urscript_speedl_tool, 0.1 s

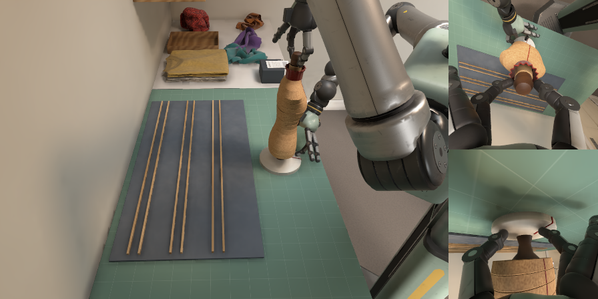R 243 741 836, -47 78 -41, 65 -1 -76, 52, tips 0 -36 145, 23 103 129, 0 34 147, -23 101 131. L 200 374 800, 0 100 0, 27 0 -96, 33, tips 0 27 145, 23 -103 129, 0 -25 146, -23 -103 129. Base. Camera 1575, 0 67 74, 100 0 0

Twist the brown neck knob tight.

speedl(in_tool([0.000, 0.000, 0.000, 0.00, 0.00, 0.00]), a=5) # right
rq_move(145) # right
set_thumb([0.000, 0.000, 0.000]) # right
set_index([0.000, 0.000, 0.000]) # right
set_middle([0.000, 0.000, 0.000]) # right
set_ring([0.000, 0.000, 0.000]) # right
speedl(in_tool([0.000, 0.000, 0.000, 0.00, 0.00, 0.00]), a=5) # left
rq_move(230) # left
set_thumb([0.000, 0.018, -0.010]) # left
set_index([0.000, 0.024, 0.024]) # left
set_middle([0.000, 0.012, -0.020]) # left
set_ring([0.000, 0.026, 0.027]) # left
set_base([0.000, 0.000, 0.00])
